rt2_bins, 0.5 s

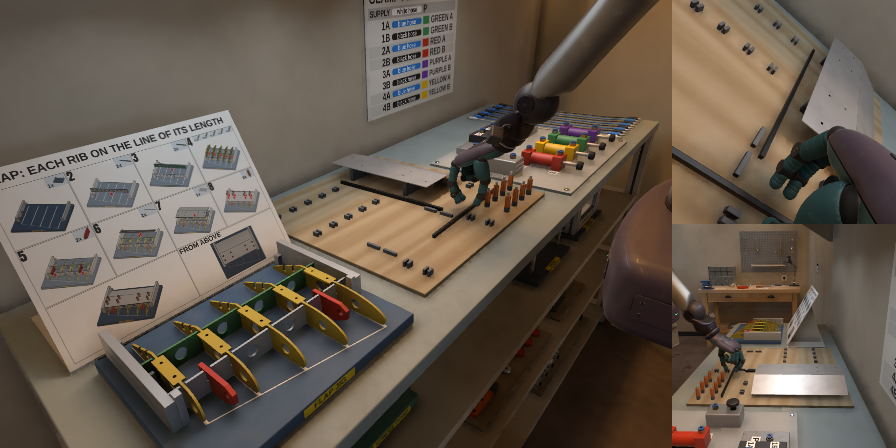R 487 -220 43, -2 0 -100, 100 2 -2, 23, tips 15 28 125, 24 66 126, 6 65 125, -10 40 66, -21 39 59. Base. Camera 76 590 444, 63 -62 -46, -72 -69 -7

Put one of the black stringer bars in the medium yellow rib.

0 128 128 126 128 128 128 209 128 130 128 128 126 128 128 127 128 128 128 127 128 128 128 128 128 128
